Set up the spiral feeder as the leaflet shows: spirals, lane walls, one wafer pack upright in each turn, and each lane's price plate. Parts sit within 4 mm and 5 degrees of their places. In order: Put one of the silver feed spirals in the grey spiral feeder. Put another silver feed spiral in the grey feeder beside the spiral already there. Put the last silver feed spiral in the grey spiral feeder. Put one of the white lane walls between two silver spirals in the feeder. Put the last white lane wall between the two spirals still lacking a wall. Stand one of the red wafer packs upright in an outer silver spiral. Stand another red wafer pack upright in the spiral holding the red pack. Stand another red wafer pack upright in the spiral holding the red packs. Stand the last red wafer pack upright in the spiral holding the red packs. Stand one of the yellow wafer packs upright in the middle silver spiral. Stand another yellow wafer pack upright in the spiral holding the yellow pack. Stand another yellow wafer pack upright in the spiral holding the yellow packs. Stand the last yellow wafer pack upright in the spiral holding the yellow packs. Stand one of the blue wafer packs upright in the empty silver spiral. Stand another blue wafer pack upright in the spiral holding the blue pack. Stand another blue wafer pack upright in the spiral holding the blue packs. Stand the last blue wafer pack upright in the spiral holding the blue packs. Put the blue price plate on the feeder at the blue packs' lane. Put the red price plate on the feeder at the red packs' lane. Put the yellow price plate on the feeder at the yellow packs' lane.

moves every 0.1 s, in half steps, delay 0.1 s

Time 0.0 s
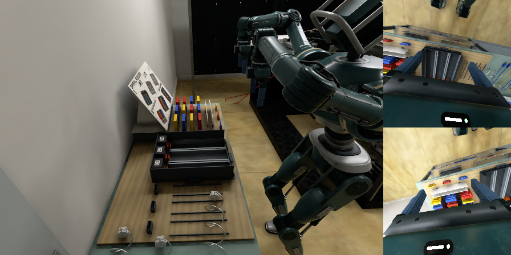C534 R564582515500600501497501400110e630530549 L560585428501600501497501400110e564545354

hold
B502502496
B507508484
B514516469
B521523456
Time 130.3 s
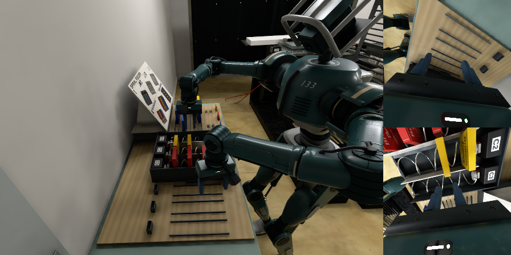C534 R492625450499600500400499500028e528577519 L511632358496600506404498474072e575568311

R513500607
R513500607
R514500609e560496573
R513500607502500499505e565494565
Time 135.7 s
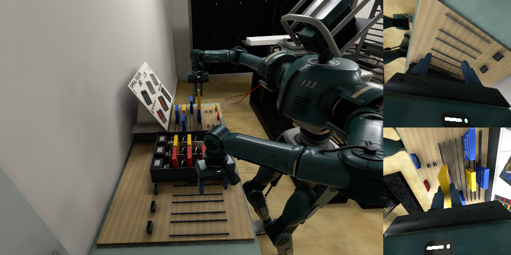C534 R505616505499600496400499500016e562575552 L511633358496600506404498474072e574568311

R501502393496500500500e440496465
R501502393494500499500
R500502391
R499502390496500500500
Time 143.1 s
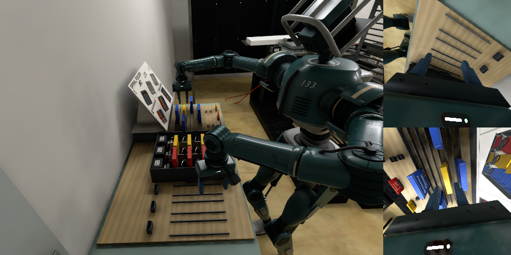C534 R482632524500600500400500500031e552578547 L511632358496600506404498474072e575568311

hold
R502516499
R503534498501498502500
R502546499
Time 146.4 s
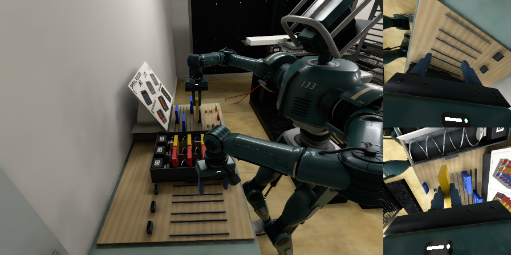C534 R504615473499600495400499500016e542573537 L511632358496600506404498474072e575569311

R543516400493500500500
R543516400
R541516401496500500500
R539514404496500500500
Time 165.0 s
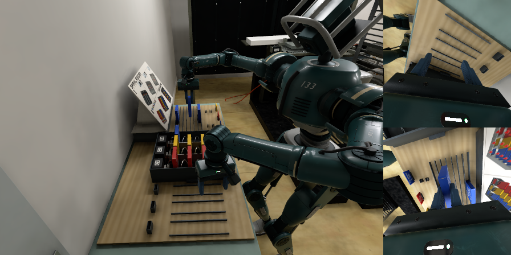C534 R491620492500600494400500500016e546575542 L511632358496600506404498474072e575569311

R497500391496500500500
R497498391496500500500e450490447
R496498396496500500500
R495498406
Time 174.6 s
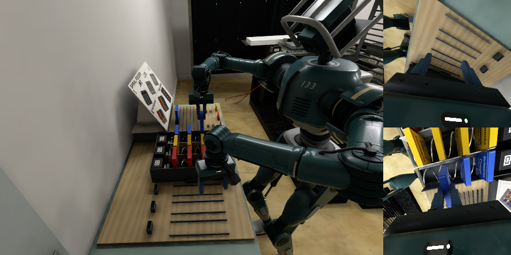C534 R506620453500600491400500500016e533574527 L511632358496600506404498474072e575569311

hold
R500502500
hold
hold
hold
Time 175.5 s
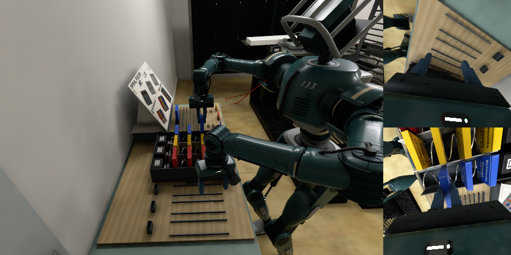C534 R506625452500600491400500500016e533576527 L511632358496600506404498474072e575569311

R501508502
R502504506
R500506504503500501500
R500510500506500501500
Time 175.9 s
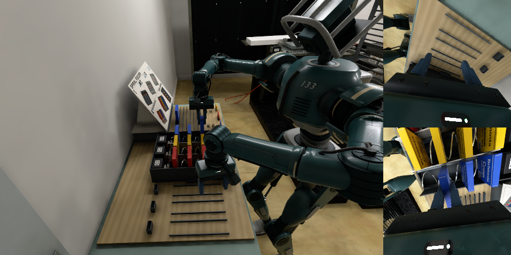C534 R506626453499600492400499500016e533576527 L511632358496600506404498474072e575569311

R500522496510500501500
R500536493510500501500
R500542493509500499500
R500542496
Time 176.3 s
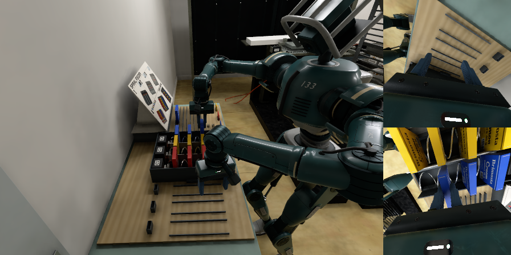C534 R506633452499600499400499500016e531578523 L511632358496600506404498474072e575569311

R501532497503500501500
R500522500
R500510500
hold
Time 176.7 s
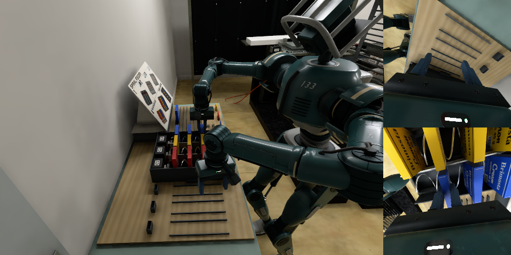C534 R506638452499600500400499500016e530580522 L511632358496600506404498474072e575569311

hold
R500500500
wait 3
R500500500500500500514
R500500500500500500512
hold
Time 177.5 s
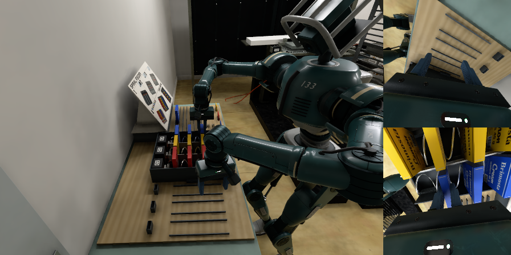C534 R506638452499600500400499500022e530580522 L511632358496600506404498474072e575569311

hold
R500492500
R500474500
R497454507
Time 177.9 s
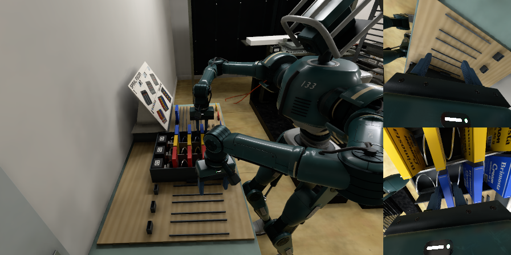C534 R506635452499600500400499500028e530579523 L511632358496600506404498474072e575569311

R488440526
R475444551
R461470577
R453494594500500500504
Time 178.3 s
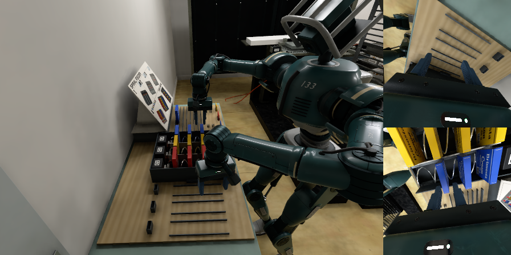C534 R502625459499600500400499500028e534576529 L511632358496600506404498474072e575569311

R451502602
R451502602502500499500
R451500602
R450500600
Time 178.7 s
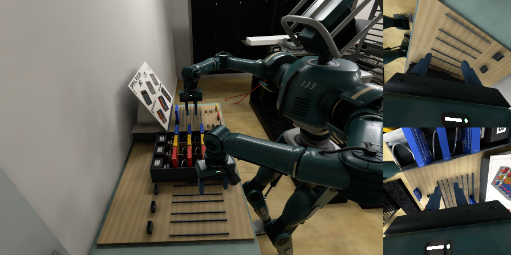C534 R491625481500600500400500500032e542576538 L511632358496600506404498474072e575569311

R451502602e521496518
R451502599e515494512
R450500600500500500503e506498506
R451502602
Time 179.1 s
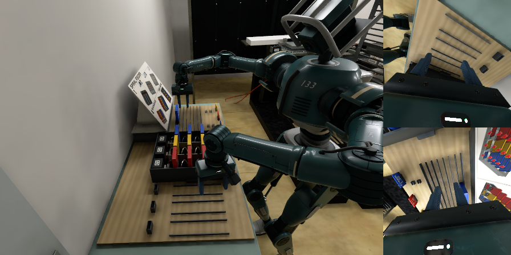C534 R480625503500600499400500500032e545576540 L511633358496600506404498474072e575569311

R451504599503500501496
R459514585
R474532552
R488538522
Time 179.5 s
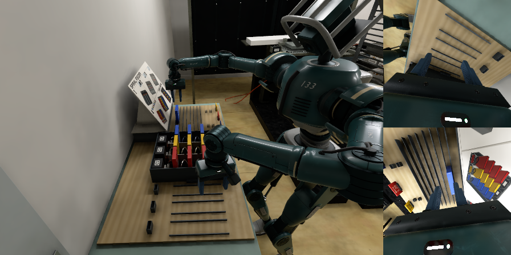C534 R471628522500600500400500500031e543577539 L511632358496600506404498474072e575569311

R496522505
hold
R500500500
hold
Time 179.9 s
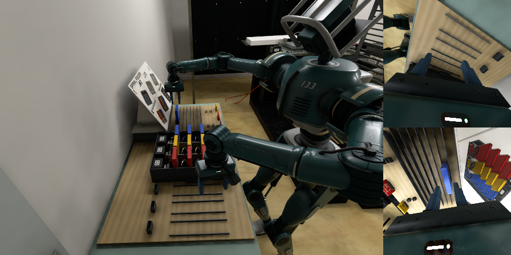C534 R470632524500600500400500500031e543578539 L511632358496600506404498474072e575569311

hold
hold
R500516500
R502534499498502501500
R502548499
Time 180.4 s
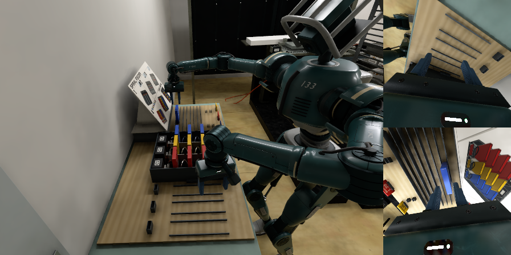C534 R470635523500600500400500500031e543579539 L511632358496600506404498474072e575569311

R500552500
R499546498
R500536500
R502522499
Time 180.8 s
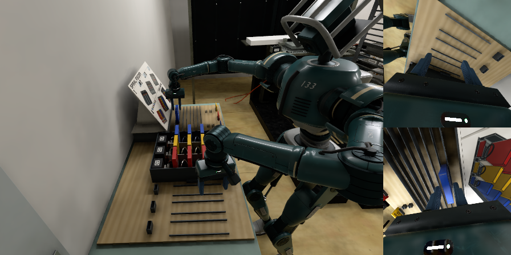C534 R470644523500600500400500501031e543583539 L511632358496600506404498474072e575569311

hold
R500500500
hold
R500500500500500500482
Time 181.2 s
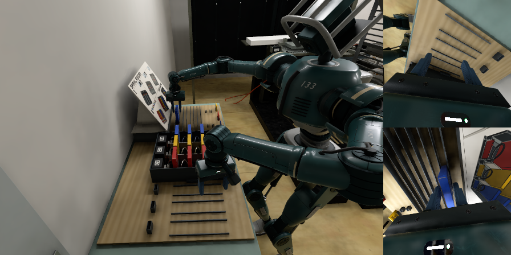C534 R470646523500600500400500501029e543583539 L511632358496600506404498474072e575569311

R500500500
hold
hold
R500496500
R500480500500500500496
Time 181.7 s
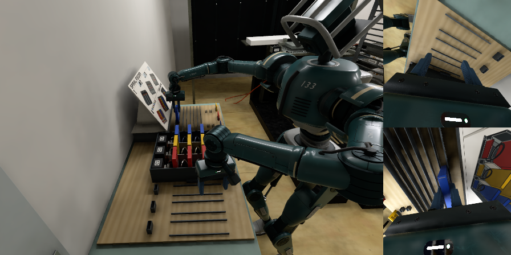C534 R470646523500600500400500501016e543583539 L511632358496600506404498474072e575569311

R502458499
R507438489
R516426476e506468510
R529426456
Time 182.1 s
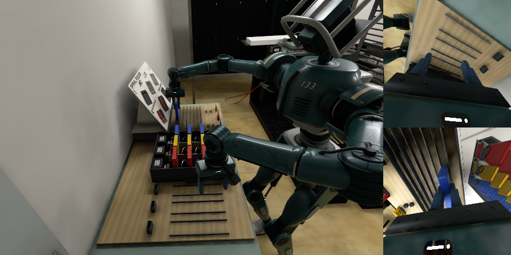C534 R471636522499600500400499501016e544578540 L511632358496600506404498474072e575569311

R542432438499500498500
R550440429
R551446427
R555454423497500499500
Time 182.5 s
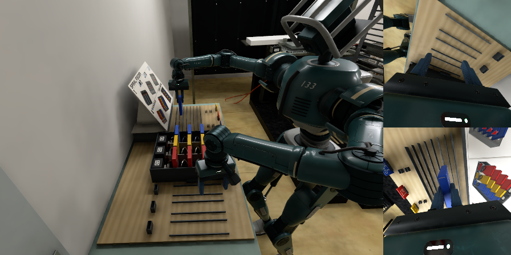C534 R481622509500600500400500500016e547575543 L511632358496600506404498474072e575569311

R556462417496500498500
R560472415494500499500
R559478413494500499500
R560480415494500499500
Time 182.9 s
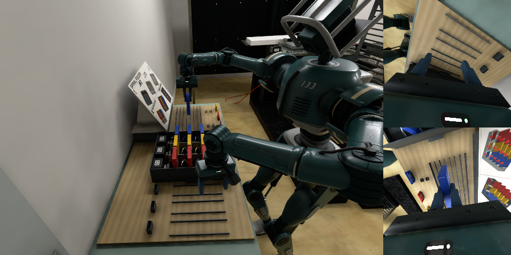C534 R493615492499600497400499500016e547573543 L511633358496600506404498474072e575569311

R560480412494500499500
R560480415494500499500e483484485
R560480415493498500500
R558490416
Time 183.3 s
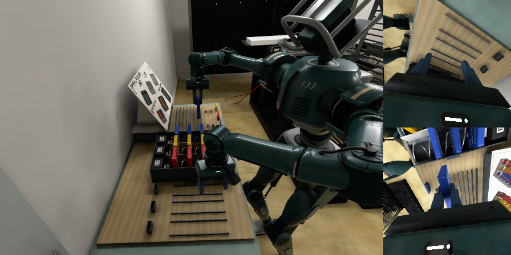C534 R506610473500600494400500500016e543571539 L511632358496600506404498474072e575569311

R558504419494500499500
R549528431
R539546445
R529548460
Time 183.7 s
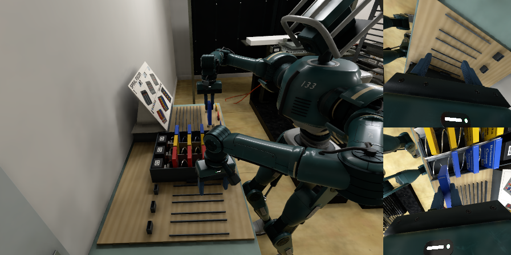C534 R519615456500600491400500500016e537572532 L511632358496600506404498474072e575569311

R521538473
R511526484
R504518495
R500510500
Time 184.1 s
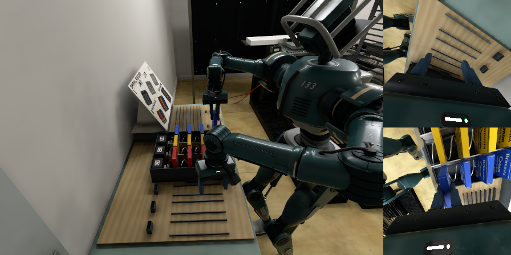C534 R521621452500600491400500500016e535574530 L511632358496600506404498474072e575569311

hold
hold
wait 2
R498504501500498500500
R498508501
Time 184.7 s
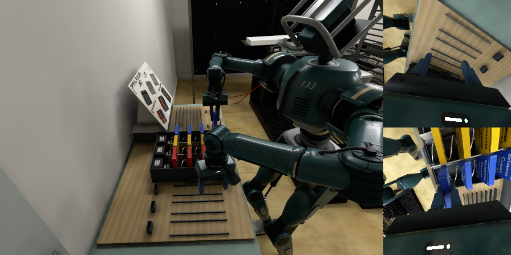C534 R521622452500600491400500500016e536575530 L511632358496600506404498474072e575569311

R498514501
R500518500
R500518500
R501514502499500503500
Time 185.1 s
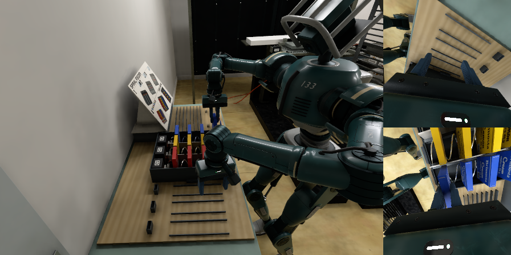C534 R521626452500600491400500499016e536576531 L511632358496600506404498474072e575569311

R500508504
R500504504500500500500
R501504502502500499500
R500510500506500498500
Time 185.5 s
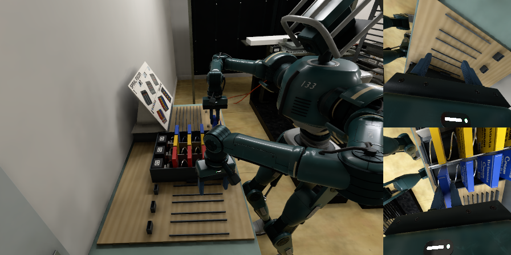C534 R521627453499600491400499499016e536577531 L511632358496600506404498474072e575569311

R500522496510500501500
R500536493512500500500
R500542493510500501500
R501542497e493510488
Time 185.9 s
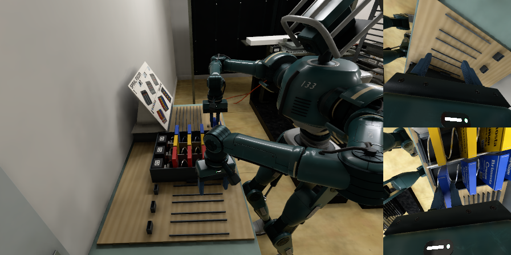C534 R521633452500600498400500499016e533579526 L511632358496600506404498474072e575569311

R500532500e497506492
R500520500500500500500
R500510500
hold
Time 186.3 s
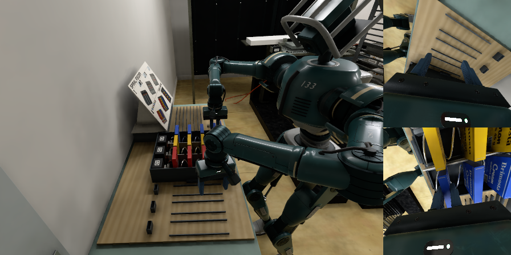C534 R521639452499600500400499499016e532580526 L511633358496600506404498474072e575569311

R500502500
hold
R500502500500500500514
R500502500500500500512
hold
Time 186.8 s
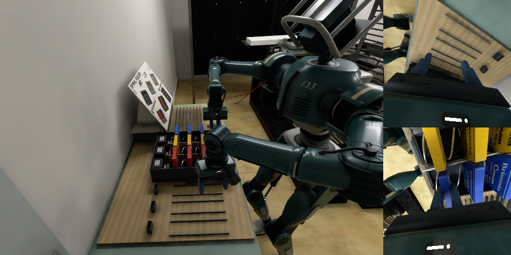C534 R521639452499600500400499499026e532580526 L511633358496600506404498474072e575569311

hold
R500496500
R500480500
R500462504
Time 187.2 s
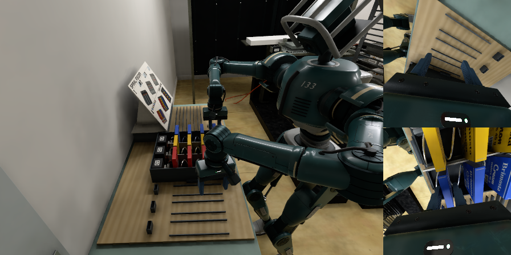C534 R521637452499600500400499499028e532580526 L511632358496600506404498474072e575569311

R507450522
R515450543500500500496
R525468569
R530490590502500499496
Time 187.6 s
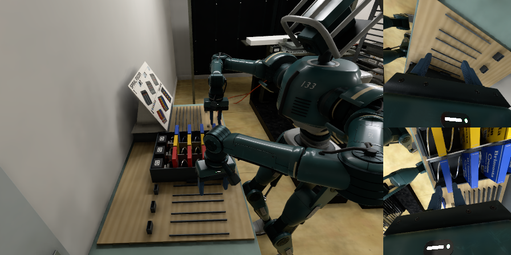C534 R524628461499600500400499499024e539576535 L511633358496600506404498474072e575569311

R534500599
R534502599
R533506597
R533516593501502497496
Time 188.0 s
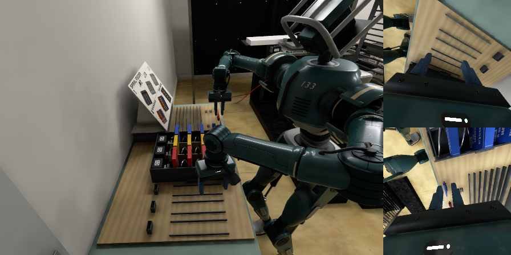C534 R531629482499600500400499499021e560577551 L511632358496600506404498474072e575569311

R524546572
R515570547
R509570522
R504552507
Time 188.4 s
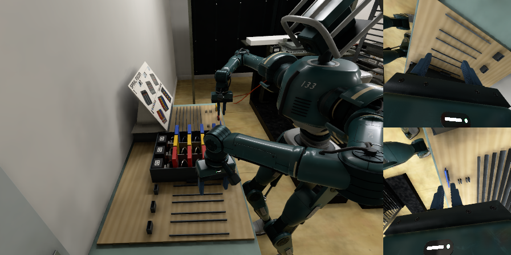C534 R535642494500600500400500500017e573578557 L511632358496600506404498474072e575569311

R500528500
hold
hold
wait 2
R498518501
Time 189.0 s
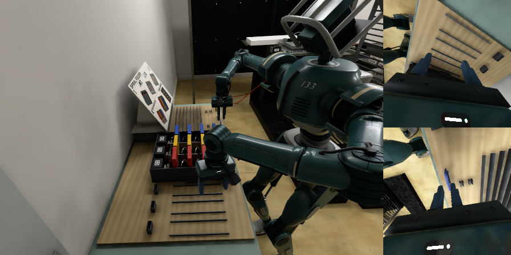C534 R535645493500600500400500500017e573578557 L511632358496600506404498474072e575569311

R497536502
R498544501
R499540498499500503500
R500526500
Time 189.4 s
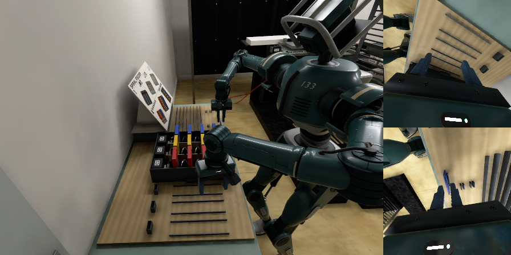C534 R534652494500600500400500500017e571580556 L511632358496600506404498474072e575569311

hold
hold
hold
R500498500500498500483
hold
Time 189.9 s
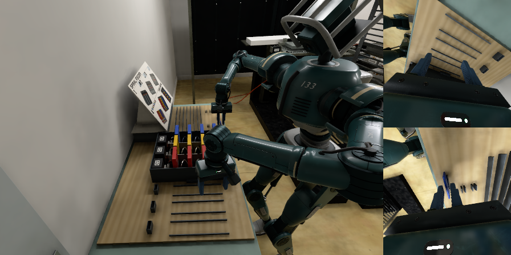C534 R534654494499600500400499500017e571580556 L511632358496600506404498474072e575569311

R500500500500500500500
hold
hold
hold
